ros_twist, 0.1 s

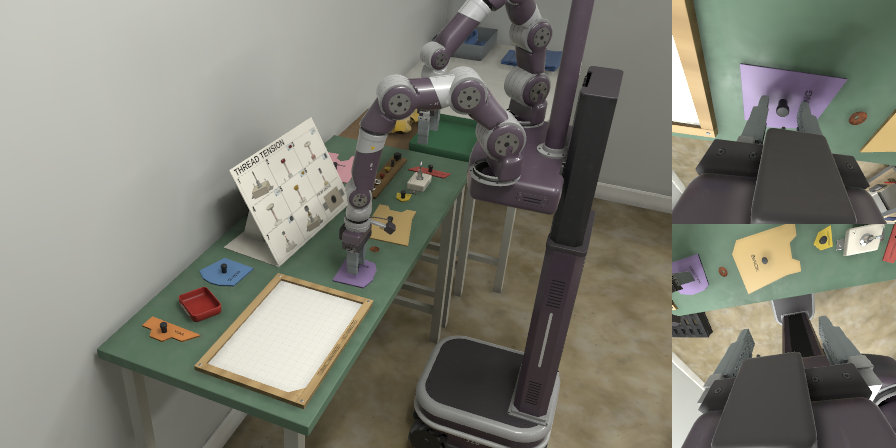R 285 40 309, 0 0 -100, 0 -100 0, 94. L 371 353 29, 0 0 -100, 0 -100 0, 42. Base. Camera -173 1806 1122, 33 -78 -53, -92 -39 1

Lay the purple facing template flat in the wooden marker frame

right_twist: {linear: {x: 0.000, y: 0.000, z: 0.000}, angular: {x: 0.00, y: 0.00, z: 0.00}}
right_gripper: {position: 0.094}
left_twist: {linear: {x: 0.001, y: 0.009, z: -0.012}, angular: {x: -0.03, y: 0.04, z: 0.00}}
left_gripper: {position: 0.002}
cmd_vel: {linear: {x: 0.000, y: 0.000}, angular: {z: 0.00}}
